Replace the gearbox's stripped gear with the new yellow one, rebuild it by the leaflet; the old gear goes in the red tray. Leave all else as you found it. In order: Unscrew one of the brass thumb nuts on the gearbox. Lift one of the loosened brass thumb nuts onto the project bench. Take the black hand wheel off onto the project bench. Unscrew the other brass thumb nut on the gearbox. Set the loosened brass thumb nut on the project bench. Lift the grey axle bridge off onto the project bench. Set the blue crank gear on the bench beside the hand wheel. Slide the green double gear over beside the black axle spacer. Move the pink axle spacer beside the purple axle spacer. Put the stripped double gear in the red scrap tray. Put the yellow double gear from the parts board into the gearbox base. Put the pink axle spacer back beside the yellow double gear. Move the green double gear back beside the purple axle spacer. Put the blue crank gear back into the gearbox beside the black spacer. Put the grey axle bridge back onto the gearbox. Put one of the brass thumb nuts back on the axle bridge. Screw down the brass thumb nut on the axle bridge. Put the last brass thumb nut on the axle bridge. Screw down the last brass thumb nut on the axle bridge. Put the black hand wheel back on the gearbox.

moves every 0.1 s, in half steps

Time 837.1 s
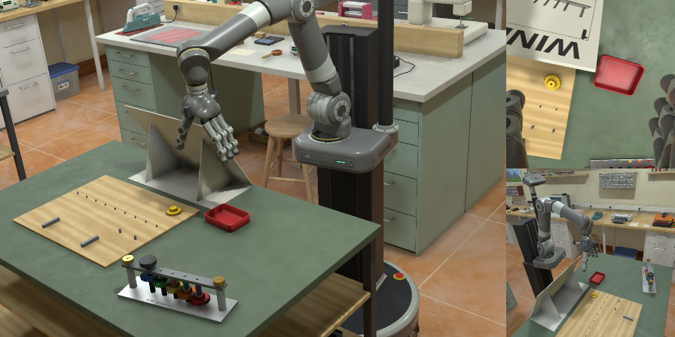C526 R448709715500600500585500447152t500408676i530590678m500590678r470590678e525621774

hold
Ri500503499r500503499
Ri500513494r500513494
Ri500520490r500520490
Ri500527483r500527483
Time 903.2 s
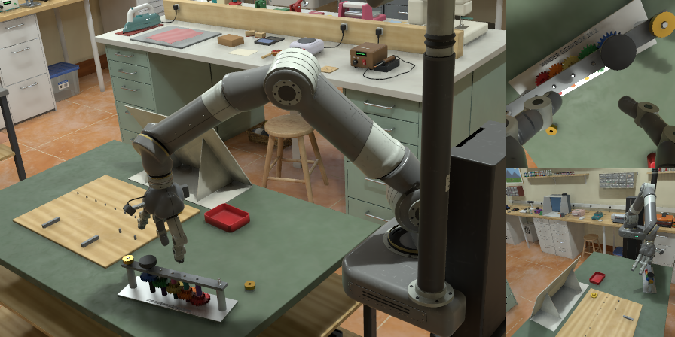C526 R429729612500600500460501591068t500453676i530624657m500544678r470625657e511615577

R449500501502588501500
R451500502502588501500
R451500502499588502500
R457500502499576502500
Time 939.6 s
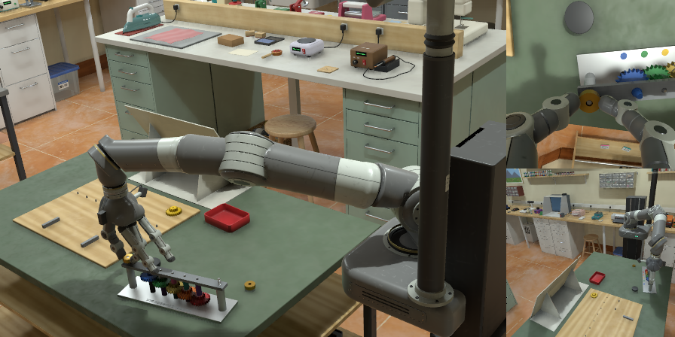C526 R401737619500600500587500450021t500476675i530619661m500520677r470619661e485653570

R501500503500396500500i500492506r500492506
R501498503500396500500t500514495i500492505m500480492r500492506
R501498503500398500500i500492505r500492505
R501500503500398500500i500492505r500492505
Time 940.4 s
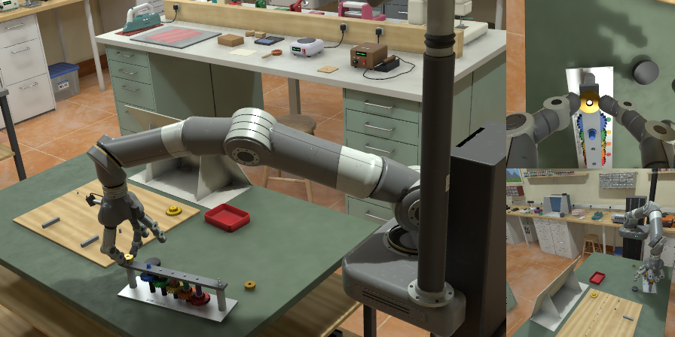C526 R401737620500600500547500588020t500476675i530600673m500519677r470601674e488646579

R500498500500396500500
R500500500500396500500i500497502r500498501
R500500500500398500500
R500498500500398500500
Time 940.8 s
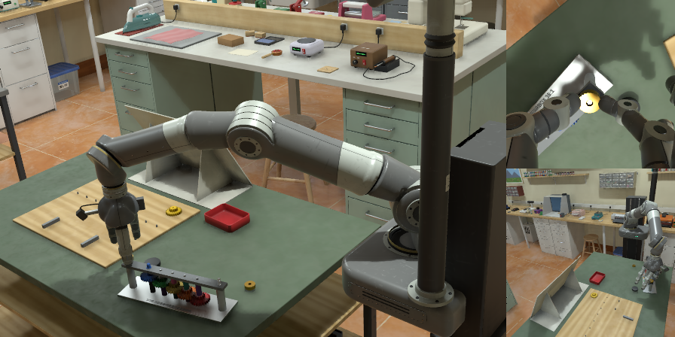C526 R400737620500600500469500595020t500476675i530595676m500519677r470598675e489643584

R500498500500396500500
R500500500500396500500
R500500500500398500500
R500498500500398500500
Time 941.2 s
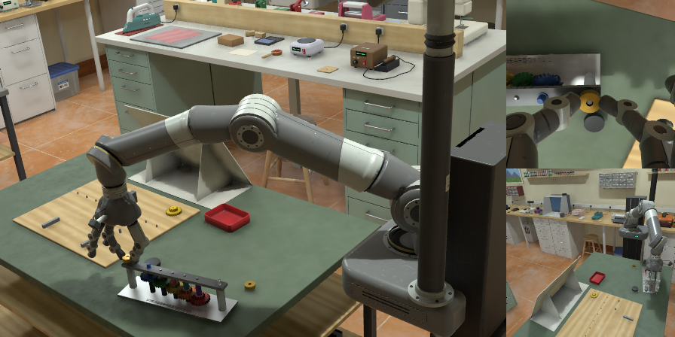C526 R400737620500600500410500544020t500476675i530595676m500519677r470597676e491642590

R500498500501396498500
R502500501501396498500
R502500501500398500500
R502498501500398500500
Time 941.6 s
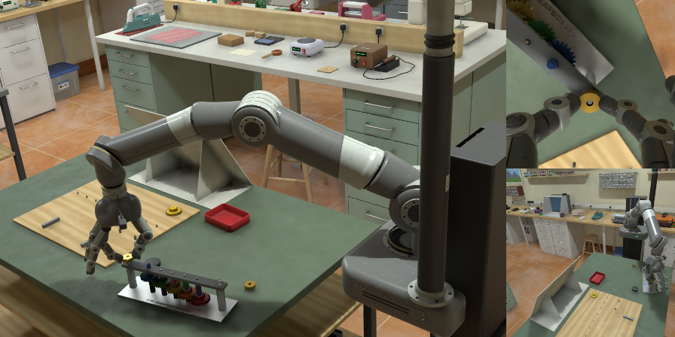C526 R400737619500600500406500466020t500476675i530595676m500520677r470597676e492641594

R502498501500396500500
R500500500500396500500
R502500501500398500500
R502500501501398498500
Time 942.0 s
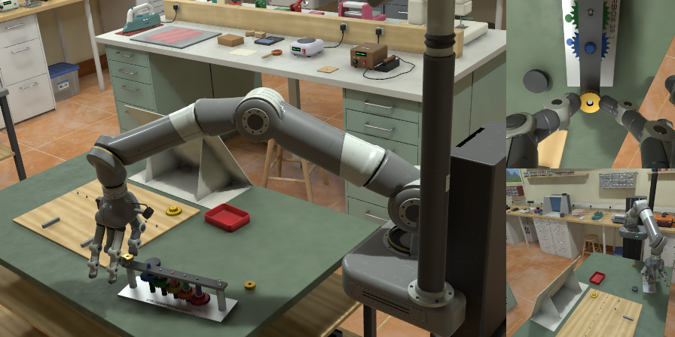C526 R400737619499600500459500409020t500476675i530595676m500520678r470597676e494641599

R502500501501396498500e502504511
R502500501500396500500
R502498501500398500500
R502500501500400500500
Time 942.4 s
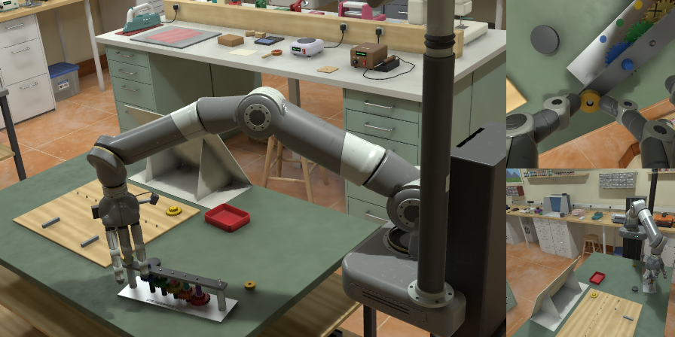C526 R401737619500600500537500407020t500476675i530595676m500520678r470597676e495641603

R502500501500406500500
R502496501500440500500
R502496501500478500500
hold
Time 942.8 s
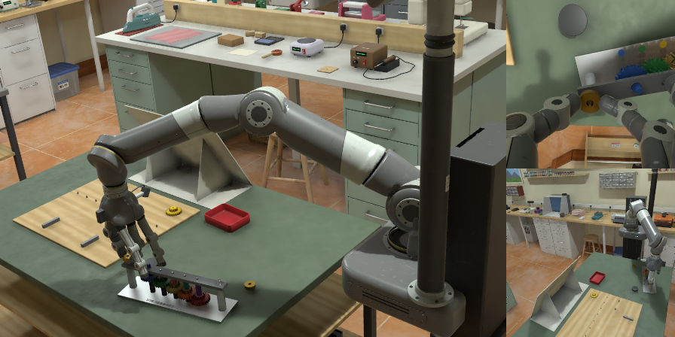C526 R401737620500600500575500434020t500476675i530595676m500520678r470597676e496641605

R500498500
hold
hold
R500486500
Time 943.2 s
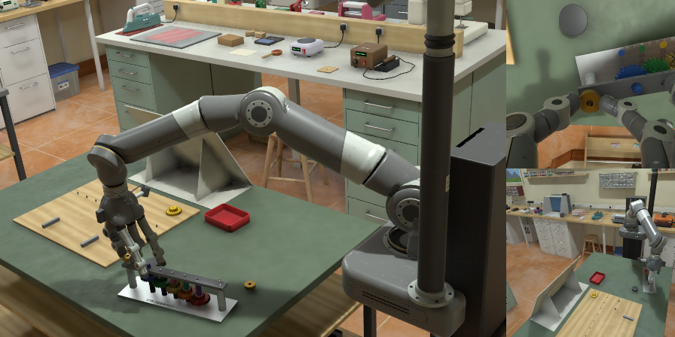C526 R401737620500600500575501434020t500476675i530595676m500520678r470597676e495642605

R504472501500504500500
R516468508500520500500
R534474518498538499500
R551484529498560499500
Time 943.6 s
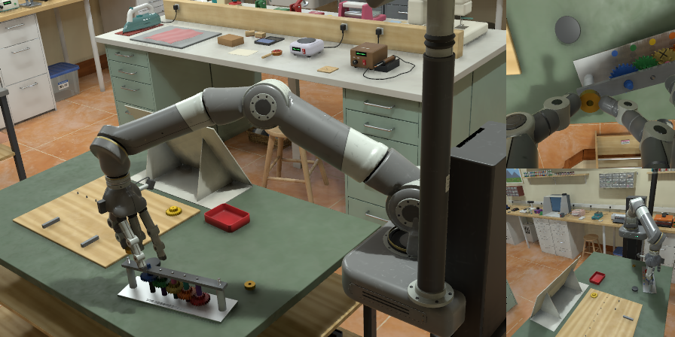C526 R404731621499600500564500423020t500476675i530595676m500520678r470597676e499636605

R563492537501576498500
R571496540501584498500
R573498541500586500500
R574498543500586500500
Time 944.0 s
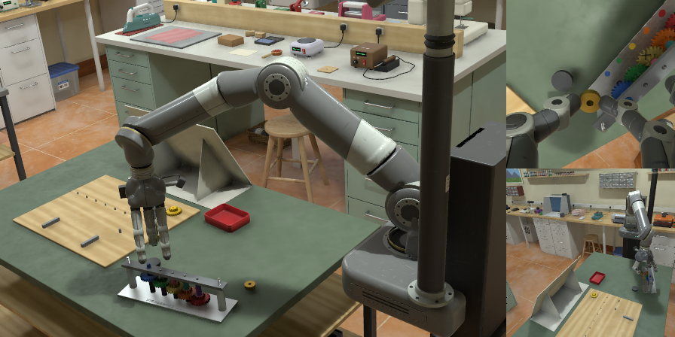C526 R419730630500600500507501400020t500476675i530595676m500520678r470597676e508625606

R574498543498586499500
R573498541498588499500e532464488
R572500542501588498500
R573500541501586498500
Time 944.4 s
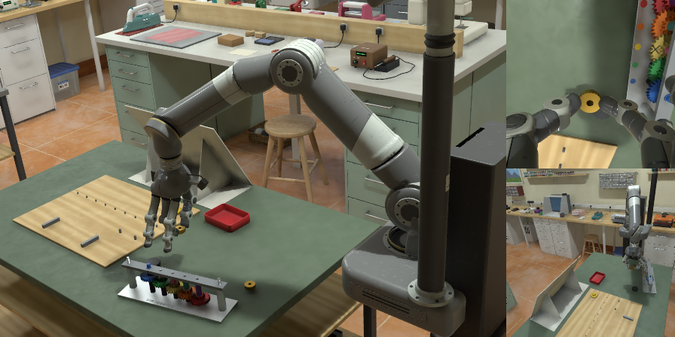C526 R435730640500600500442500418020t500476675i530595676m500520678r470597676e516616603

R571506540498584499500
R561522537498574499500
R549540528501558498500
R534550518501540498500
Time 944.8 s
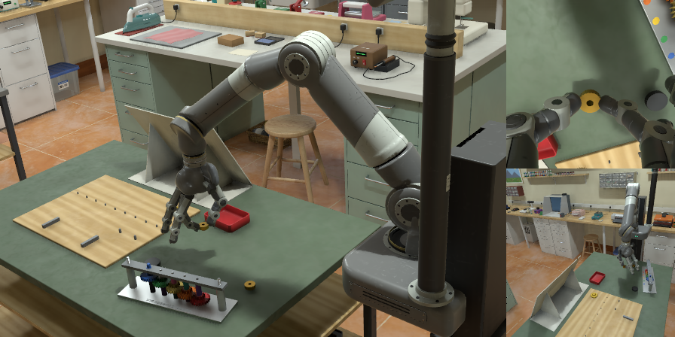C526 R449735647500600500408500462020t500476675i530595676m500520678r470597676e520613603

R520548509501524498500
R512548508501514498500
R507548505500508500500
R506550502500506500500
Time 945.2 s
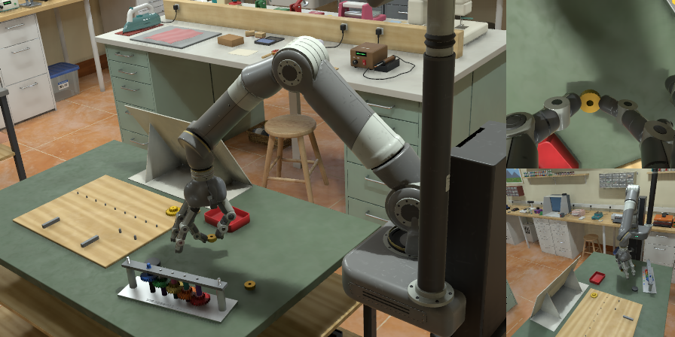C526 R452746649501600500403501475020t500476675i530595676m500520678r470597676e517617605

R504548501
R502544501499502502500
R502534501
R502518501502500501500
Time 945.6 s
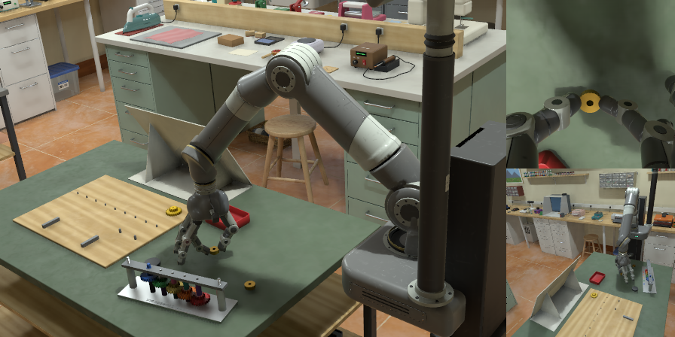C526 R453756649500600499403500477020t500476675i530595676m500520678r470597676e513621608

hold
hold
R502500501
hold
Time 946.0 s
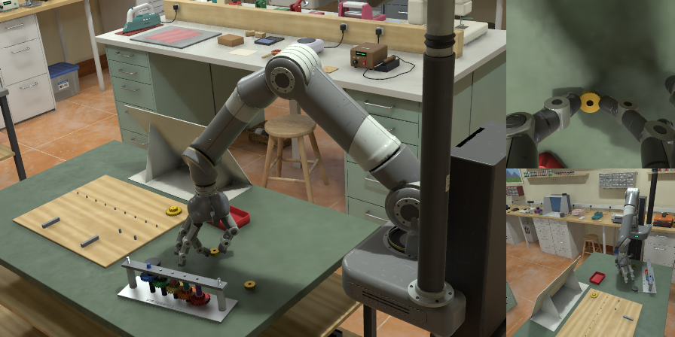C526 R453756650500600500403500477020t500476675i530595676m500520678r470597676e513621607

R500506500
R498510499
R500512500
R501512498
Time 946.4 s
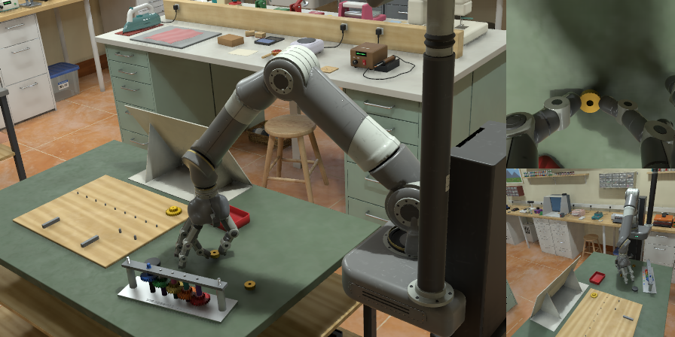C526 R453758650500600500403500477020t500476675i530595676m500520678r470597676e512622608

hold
hold
hold
Rt500509498i500499500m500484495r500499500
Rt500491505i500498500m500504503r500497500
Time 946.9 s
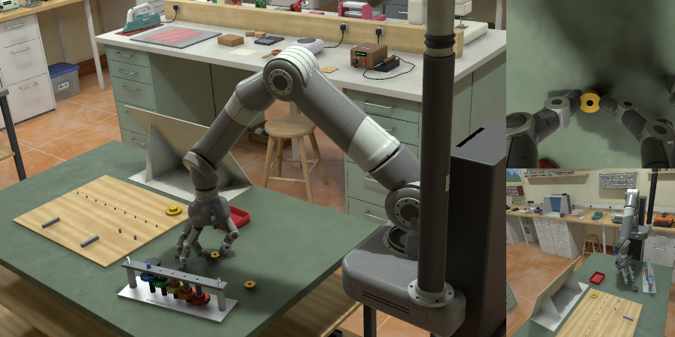C526 R453759649500600500403500477021t500476676i530594677m500520678r470596676e512622608

Rt500461508i500497501m500537507r500496501
Rt500446505m500558504r500495502
R502504501t500445498i500498501m500559498
Rt500460492m500534497
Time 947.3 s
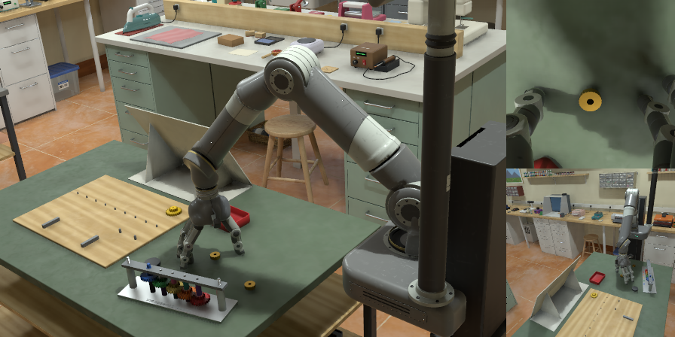C526 R453759649500600500403500477130t500424682i530592677m500577683r470591678e512622608

Rm500522494
Rt500485494m500514495
Rm500512495
R500490500t500506499i500490500m500494498r500491500
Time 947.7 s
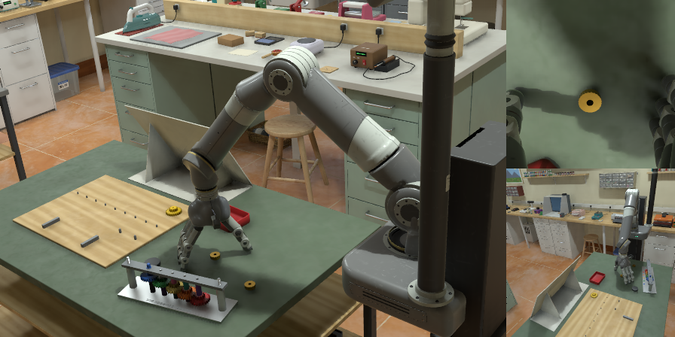C526 R453759649500600500403500477152t500406675i530591678m500592677r470590678e512622608

R500470500500502500500t500513500i500487500m500487500r500488500
R501446498500504500500t500513501i500488500m500487501r500489500
R498428495500506500500t500510500i500488500m500488500r500489500e523468472
R493418489500514500500t500508500i500488500m500488500r500489500
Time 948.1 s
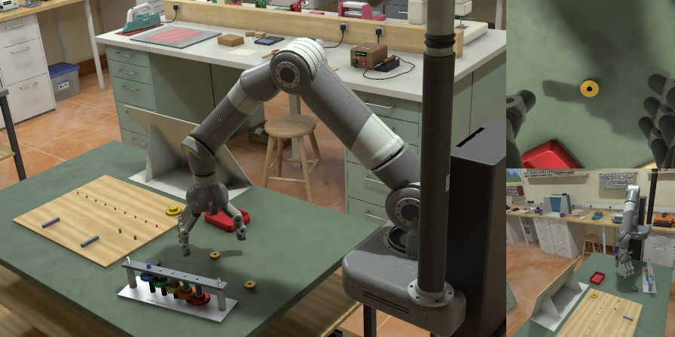C526 R453746649500600500402500481129t500422676i530573678m500574678r470574678e516617605

R490416481500526500500t500507500i500488500m500488500r500489500
R485426469501544498500t500506499i500488500m500488500r500489500
R477440456499566497500t500506499i500488500m500488500r500489500
R471462443498582499500t500508499i500488500m500488500r500489500
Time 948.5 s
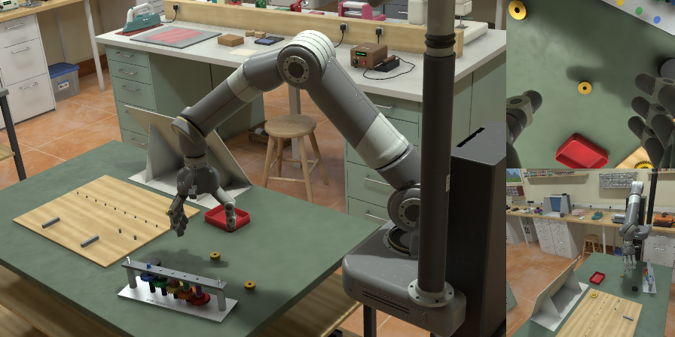C526 R448731641500600500403500522106t500429676i530558678m500559678r470560678e520611596

R468484440500586500500t500509500i500488500m500488500r500489500
R471498439500588500500t500510500i500488500m500488500r500488500
R471502439500590500500t500511500i500488500m500488500r500488500
R471500439500588500500t500511500i500488500m500488500r500488500
